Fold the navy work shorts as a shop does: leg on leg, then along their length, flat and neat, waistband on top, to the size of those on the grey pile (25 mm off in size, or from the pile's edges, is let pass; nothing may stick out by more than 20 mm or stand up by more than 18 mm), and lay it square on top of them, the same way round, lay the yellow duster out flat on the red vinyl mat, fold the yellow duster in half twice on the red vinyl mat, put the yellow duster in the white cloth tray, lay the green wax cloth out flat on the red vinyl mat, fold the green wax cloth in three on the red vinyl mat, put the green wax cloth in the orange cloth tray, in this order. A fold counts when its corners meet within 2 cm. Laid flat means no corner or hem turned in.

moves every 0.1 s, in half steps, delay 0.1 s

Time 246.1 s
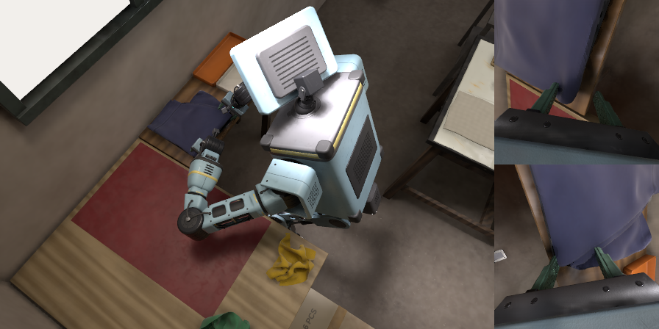C565 R474834475458589516424456548067e543798526 L445835420462588528574547453066e454787328

R508486498498500487503
R504484497495502488500
R502490497493502487503
R504496497494500485500
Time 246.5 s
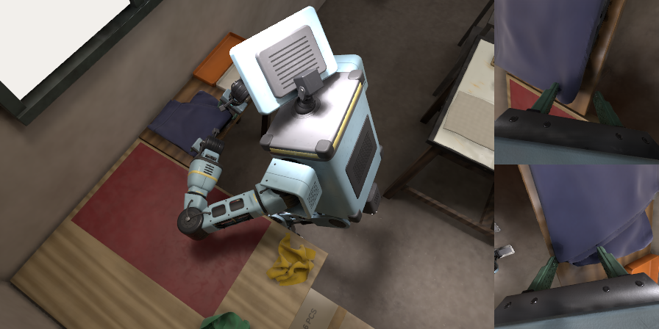C565 R475832475466593514421463550075e541796526 L445835420462588528574547453066e454787328

R503498499493500487500
R503502499493500487500
R503508499495500488500
R501512498497500494500
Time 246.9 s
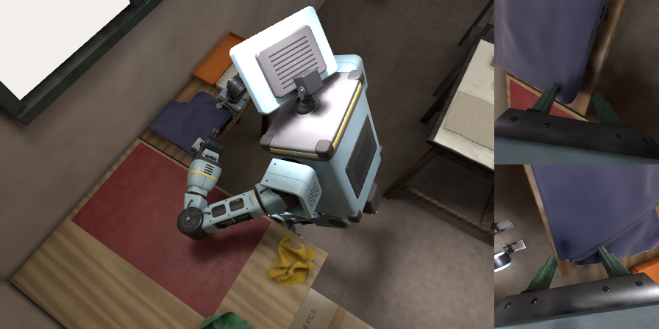C565 R475831475475597509418474552078e539796525 L445835420462588528574547453066e454787328

R500516500498500499505
R500512500
hold
R500502500500500500497
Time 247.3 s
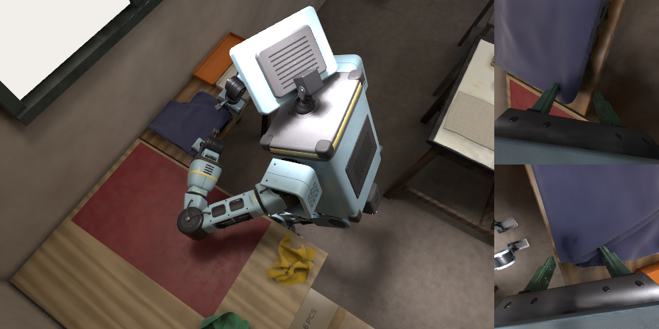C565 R475834474478597508418477552083e540797525 L445835420462588528574547453066e454787328

hold
hold
hold
R504502497 L505504498
R507502495 L506504497
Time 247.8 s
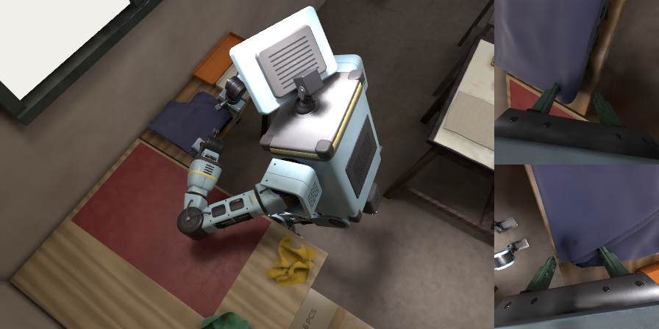C565 R475834474478597508418477552080e540797525 L445835420462588528574547453066e454787328

R508502493e499496502 L509506496
R508502493 L510506494
R510502494 L510504494
R510502494 L510506494
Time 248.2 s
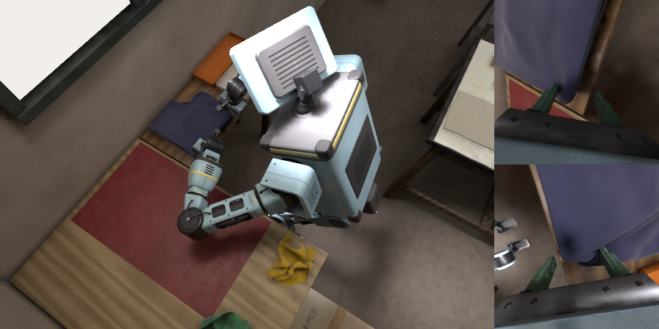C565 R477834473478597508418477552080e540796525 L446835420462588528574547453066e454787328

R508502493 L508506493
R508502493 L508506493
R508502493 L510506494
R507502495 L511504492
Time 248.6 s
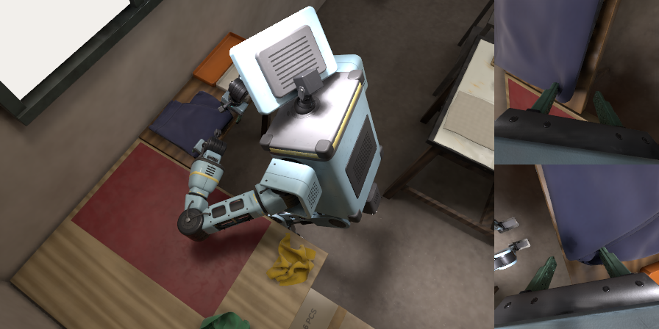C565 R479834472477597508418477552080e540797525 L448835419462588528574547453066e454787327

R506502497
hold
hold
hold
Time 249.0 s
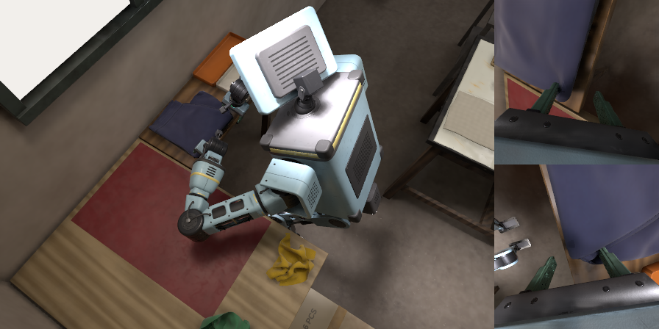C565 R480834471477597508418477552080e541797525 L449835418462588528574547452066e454787327

L504490497499500497503
L503474499499500497488
R500504500 L497458505499502497500
L494448515500502496480
L488454530501502494500e486474524
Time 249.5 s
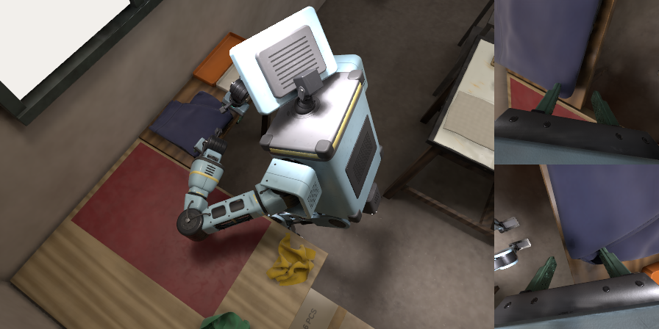C565 R480834471477597508418477552080e541797525 L449830418464589528575546452054e454785327

L482468545503502495493
L477478554503502495500
L475480557502502497493
L475482557502502497500
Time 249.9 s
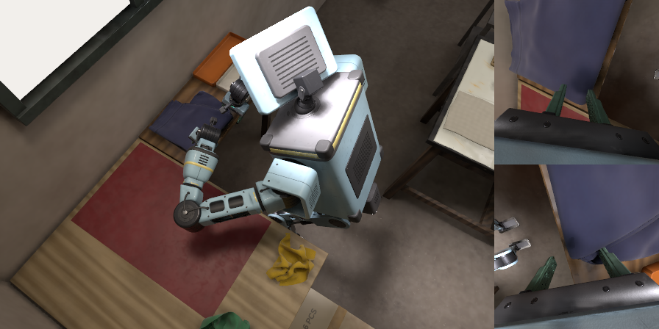C565 R480834471477597508418476552080e541797525 L445822427468590530576543452038e451781335

L477488558500502496494
L476490560502502497500
L476490560502502497493
L474494559502502497500
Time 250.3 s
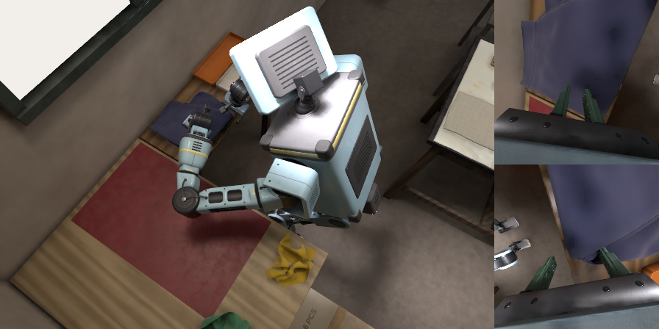C565 R480834471477597508418476552080e540797525 L440819440471591531576541451025e449780347

L474496559502502497496
L474498559502502497500
L475500557503500499497e505490553
L474504559
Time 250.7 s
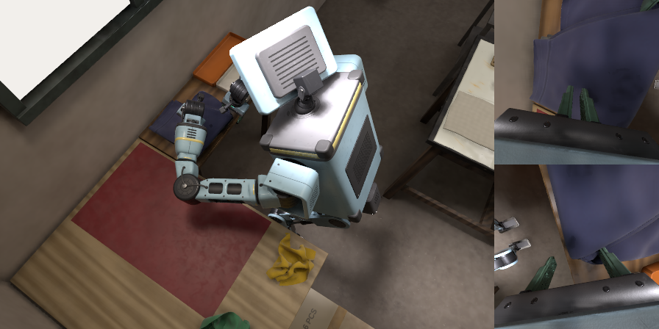C565 R480834471477597508418476552080e540797525 L434818453475591532577539450014e449779359

L472506558
L474510559
L474510559500500500496
L474512559
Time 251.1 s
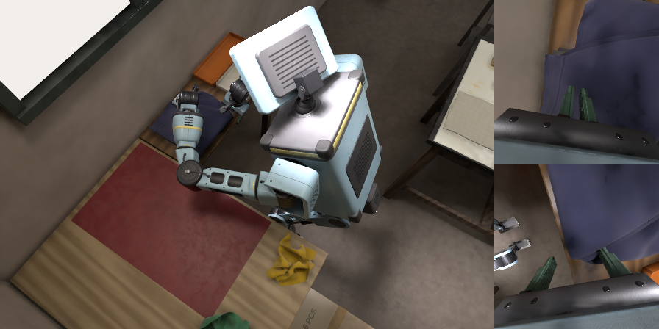C565 R480834471477597508418476552080e541797525 L428820466475591533577540450011e451778372

L474516554499500502495
L481530542
L486542529502500501500
L491542516
